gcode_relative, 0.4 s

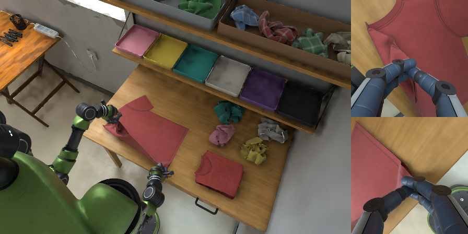R 376 -175 835, 53 0 -85, -64 -65 -41, 0, tips 0 1 143, 12 -4 144, -12 3 147. L 488 192 904, 23 0 -97, 77 -61 19, 0, tips 0 2 145, 12 1 145, -12 -7 148. Base. Camera 79 -384 2017, 45 22 -86, 46 -89 1

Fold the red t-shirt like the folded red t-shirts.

T1 G91 G1 X9.6 Y0.9 Z2.3 A-0.5 B11.0 C0.3 S0.0
T2 G91 G1 X-3.9 Y-0.3 Z-10.3 A-0.1 B5.6 C-0.4 S0.0
